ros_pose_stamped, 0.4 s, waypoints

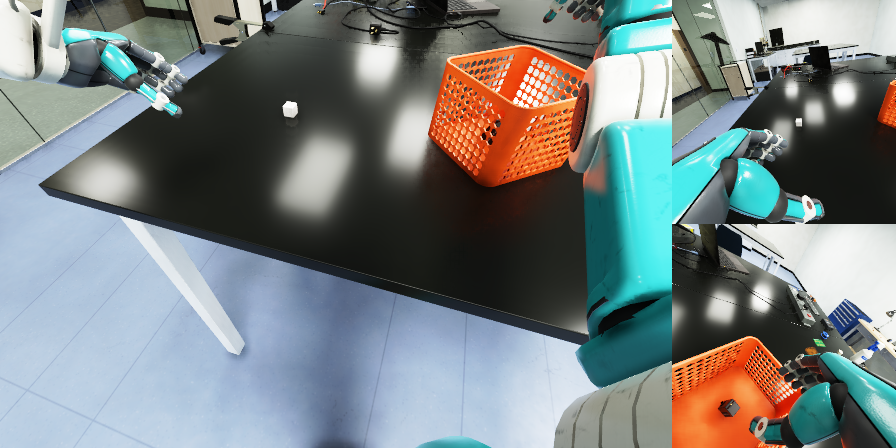R 375 -487 218, 34 4 -94, 10 -99 0, 43, tips 10 4 82, 13 57 83, 2 57 83, -9 57 80, -18 55 73. L 449 -29 184, -15 -67 -73, -98 21 0, 53, tips 10 1 82, 14 -62 83, 3 -62 83, -8 -62 80, -19 -63 71. Camera 111 -38 329, 58 -30 -76, -46 -89 0
right_pose: {position: {x: 0.3748, y: -0.4868, z: 0.2183}, orientation: {x: -0.984, y: -0.050, z: -0.173, w: 0.009}}
right_gripper: {position: 0.0429}
right_thumb: {thumb_x: 0.0098, thumb_y: 0.0045, thumb_z: 0.0819}
right_index: {index_x: 0.0135, index_y: 0.0571, index_z: 0.0825}
right_middle: {middle_x: 0.0024, middle_y: 0.0574, middle_z: 0.0827}
right_ring: {ring_x: -0.0086, ring_y: 0.0570, ring_z: 0.0800}
right_little: {little_x: -0.0176, little_y: 0.0554, little_z: 0.0730}
left_pose: {position: {x: 0.4492, y: -0.0293, z: 0.1841}, orientation: {x: 0.584, y: -0.725, z: 0.229, w: 0.286}}
left_gripper: {position: 0.0528}
left_thumb: {thumb_x: 0.0099, thumb_y: 0.0006, thumb_z: 0.0824}
left_index: {index_x: 0.0142, index_y: -0.0623, index_z: 0.0829}
left_middle: {middle_x: 0.0029, middle_y: -0.0618, middle_z: 0.0828}
left_ring: {ring_x: -0.0078, ring_y: -0.0623, ring_z: 0.0799}
left_little: {little_x: -0.0187, little_y: -0.0627, little_z: 0.0707}

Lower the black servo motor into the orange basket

right_pose: {position: {x: 0.3721, y: -0.4832, z: 0.2203}, orientation: {x: -0.985, y: -0.047, z: -0.168, w: 0.014}}
right_gripper: {position: 0.0433}
right_thumb: {thumb_x: 0.0098, thumb_y: 0.0038, thumb_z: 0.0820}
right_middle: {middle_x: 0.0025, middle_y: 0.0570, middle_z: 0.0827}
right_ring: {ring_x: -0.0092, ring_y: 0.0567, ring_z: 0.0804}
right_little: {little_x: -0.0178, little_y: 0.0575, little_z: 0.0723}
left_pose: {position: {x: 0.4492, y: -0.0288, z: 0.1841}, orientation: {x: 0.580, y: -0.730, z: 0.226, w: 0.282}}
left_gripper: {position: 0.0533}
left_thumb: {thumb_x: 0.0100, thumb_y: 0.0006, thumb_z: 0.0824}
left_index: {index_x: 0.0142, index_y: -0.0624, index_z: 0.0829}
left_middle: {middle_x: 0.0029, middle_y: -0.0619, middle_z: 0.0828}
left_little: {little_x: -0.0191, little_y: -0.0628, little_z: 0.0706}
